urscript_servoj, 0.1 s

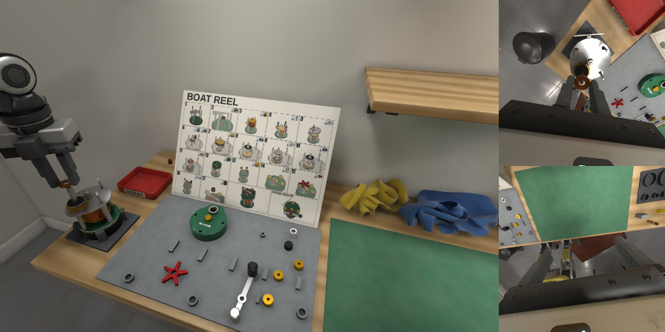R joints 131 64 -98 100 -66 115 -140, 370 -330 362, 0 0 -100, 0 -100 0, 110. L joints 113 77 -111 89 95 -91 36, 416 474 172, 0 0 -100, 43 -90 0, 27. Torso joints 419. Base. Head 13 36. Camera 125 20 482, 79 18 -58, 23 -97 0
servoj([2.2942, 1.1244, -1.7123, 1.7530, -1.1505, 2.0104, -2.4401]) # right
rq_move(0) # right
servoj([1.9677, 1.3499, -1.9364, 1.5509, 1.6567, -1.5963, 0.6285]) # left
rq_move(192) # left
set_torso([0.419])
set_base([0.000, 0.000, 0.0000])
set_head([0.2286, 0.6212])

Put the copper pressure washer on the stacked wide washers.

servoj([1.9484, 1.3544, -1.9410, 1.5537, 1.6513, -1.5718, 0.6267]) # left
rq_move(200) # left
set_base([0.000, 0.000, 0.0001])
